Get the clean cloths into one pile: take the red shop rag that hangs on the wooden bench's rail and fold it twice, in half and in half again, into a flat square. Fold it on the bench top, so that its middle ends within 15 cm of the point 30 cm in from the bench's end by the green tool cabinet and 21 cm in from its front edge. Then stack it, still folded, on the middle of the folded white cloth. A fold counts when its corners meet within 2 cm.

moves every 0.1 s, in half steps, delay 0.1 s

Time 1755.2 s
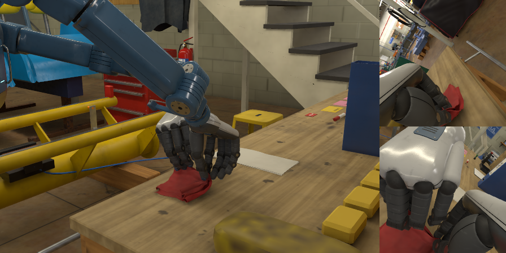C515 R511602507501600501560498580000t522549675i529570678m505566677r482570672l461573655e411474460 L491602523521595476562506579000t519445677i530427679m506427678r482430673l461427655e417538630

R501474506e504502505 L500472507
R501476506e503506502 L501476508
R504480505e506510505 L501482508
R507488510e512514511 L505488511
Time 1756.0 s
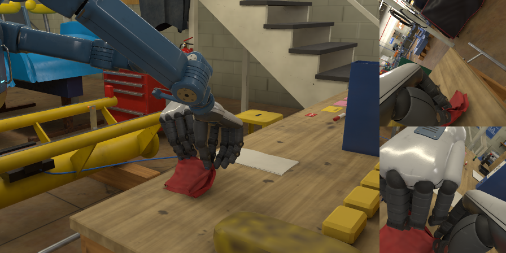C515 R514596511501600501560498580000t522549675i529570678m505566677r482570672l461573655e411472461 L494595527521595476562506578000t519445677i530427679m506427678r482430673l461427655e418535631

R503496507e510522503 L501496508
Re509520501
hold
hold
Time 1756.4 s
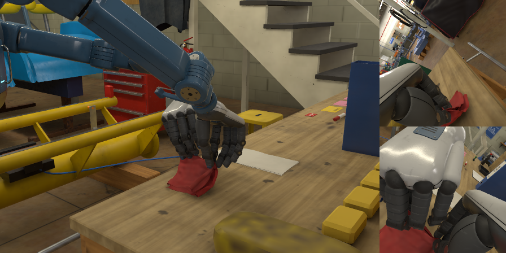C515 R515596512501600501560498580000t522549675i529570678m505566677r482570672l461573655e411473461 L495595528521595476562506578000t519445677i530427679m506427678r482430673l461427655e418534631

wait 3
L496496505
hold
R499496502 L495496504
hold
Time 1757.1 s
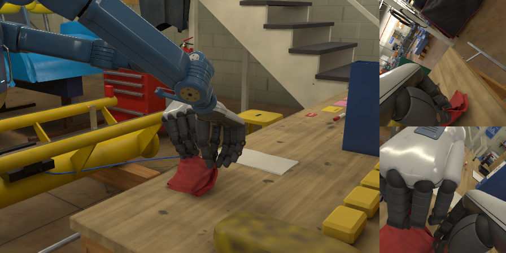C515 R516596512501600501560498580000t522549675i529570678m505566677r482570672l461573655e411473461 L495595528521595476562506578000t519445677i530427679m506427678r482430673l461427655e418534631

hold
R496492499 L495492504t504479493i499513495m501505497e500490483
R494486498 L494486501t504477492i499514495m501506497e499486484
R492478497 L491478499t505474491i498516494e502484484
R491474496 L488474496t505472489i497517493m500508496e501482486
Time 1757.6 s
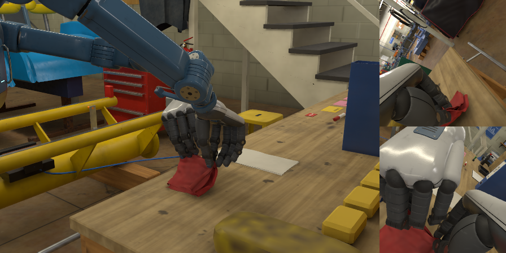C515 R515595512501600501560498580000t522549675i529570678m505566677r482570672l461573655e411473461 L495594528521595476562506579000t519444677i531427679m506427678r482430673l461427655e418532631

R492468494 L488468496t505469488i497518493e501480488
R490466493 L488466496e501482488
R489468492 L486470495
R487470488 L486470492
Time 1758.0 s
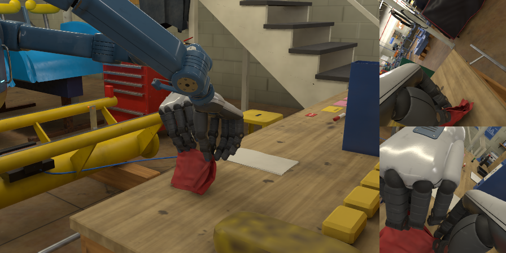C515 R514589510501600502560498580000t522549675i529570678m505566677r482570672l461573655e408468460 L493589526521595476562506579000t519444677i530427679m505427678r482430673l461427655e419528633

R483474486 L482474487t505476491i499515494m501507497
R481478482 L479478485t505475491i498516494
R480480480 L476480482t505472490i498517494
R480480480 L477480484t505469488i497517493m501508496
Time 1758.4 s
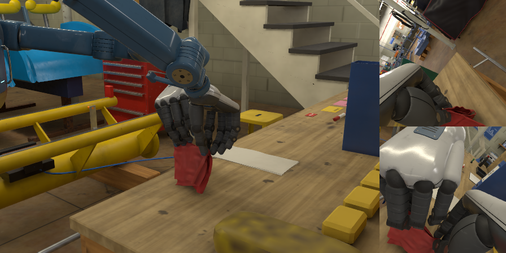C515 R511584507501600501560498580000t522549675i529570678m505566677r482570672l461573655e404464457 L490584523521595476562506579000t519445677i531428678m505427678r482430673l461427655e419526633

R478482482 L476480482i498518493
R478482482 L477480484
R480482480 L477482484
R482482484 L481484486t505473490i498517494m500508497
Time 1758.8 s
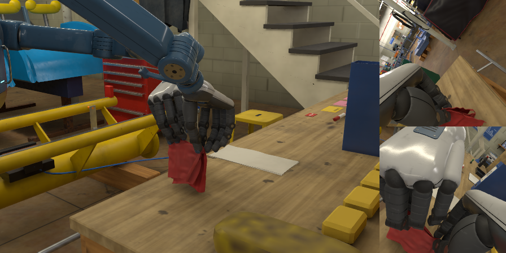C515 R506581502501600502560498580000t522549675i529570678m505566677r482570672l461573655e400461453 L486580519521595476562506579000t519444677i530427679m506427678r482430673l461427655e419524633

R484488488 L485486489t505471489i498518493
R490490493 L489490495t506470488m501508496
R495494496 L491494499t505476492i498515495m501507497
Lt504483495i498510497m501505498
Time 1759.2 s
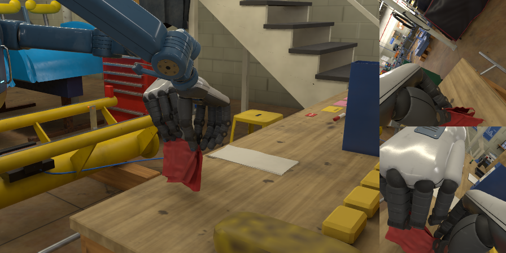C515 R504579499501600502560498580000t522549675i529570678m505566677r482570672l461573655e397459451 L483578516521595476562506579000t519444677i531428679m505427678r482430673l461427655e419523633

Li498511496
Lt504480493i499513495
Lt504482494i499511496
Lt504484495
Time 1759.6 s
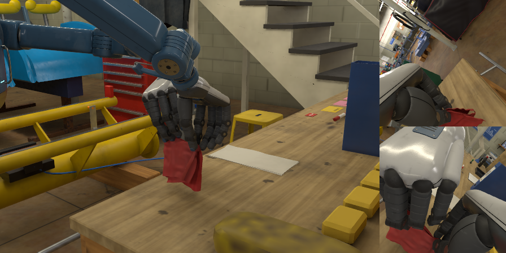C515 R504579499501600501560498580000t522549675i529570678m505566677r482570672l461573655e397459451 L483578515521595476562506579000t519445677i530428679m506427678r482430673l461427655e419523633

Lt504482494
Lt504479493i499512496
Lt505476492i498513495m500506497
Lt505474491i498514495m501507497
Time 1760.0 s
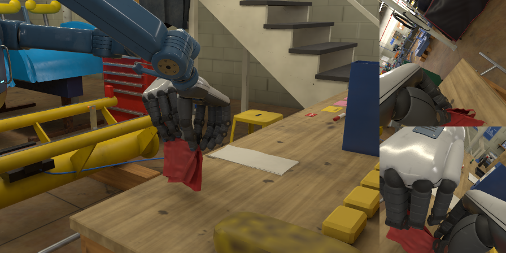C515 R504579499501600501560498580000t522549675i529570678m505566677r482570672l461573655e397459451 L483578515521595476562506579000t519445677i530428679m506427678r482430673l461427655e419523633

Lt505473490i498516494
Lt506471489i498518493m501508496
Lt506469488i498519493m500509496
hold
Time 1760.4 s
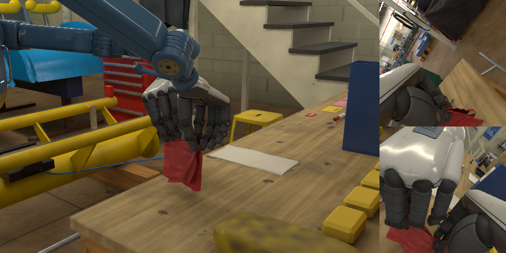C515 R504579499501600501560498580000t522549675i529570678m505566677r482570672l461573655e397459451 L483578515521595476562506579000t519444677i531427679m506427679r482430673l461427655e419523633

hold
hold
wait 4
R492496497 L493496500499500502500
R487496491497500500500 L486496492495500504500e499504484
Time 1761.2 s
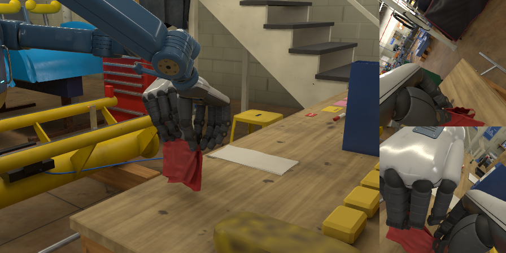C515 R504579499501600501560498580000t522549675i529570678m505566677r482570672l461573655e397459451 L483578515521595476562506578000t519444677i532429678m505427678r482430673l461427655e419523633

R477498481496500502500 L477496484493500507500
R470498473495500504500 L472496477491500509500
R466496468494500505500e492504487 L467496471489500509500e496516482
R465496467493500507500e490508483 L465496467487500511500e496508482
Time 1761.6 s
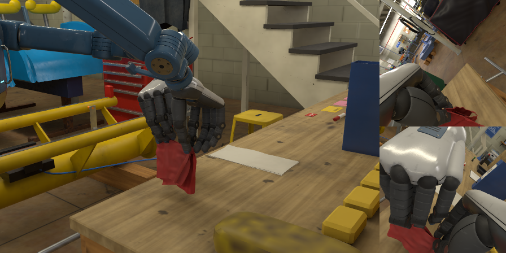C515 R499579494499600499560502580000t522549675i529570678m505566677r482570672l461573655e394457450 L478578510516594470561514578000t519444677i532429678m505427679r482430673l461427655e419525632

R463498466493500507500 L463494469487500511500e496514485
R464498464493500507500 L463494469486500512500e495526479
R465496467493500507500 L463496469486500512500
R465498467493500507500 L463498469486500512500
